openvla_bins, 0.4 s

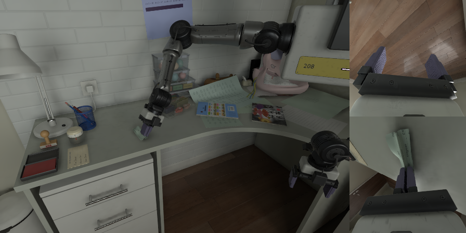R -136 72 869, -43 89 17, 71 22 67, 3. L 462 240 655, 0 87 49, 92 19 -35, 94. Camera 1263, 0 -87 -49

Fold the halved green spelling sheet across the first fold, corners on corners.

121 127 127 158 150 90 6 128 128 128 128 128 128 255
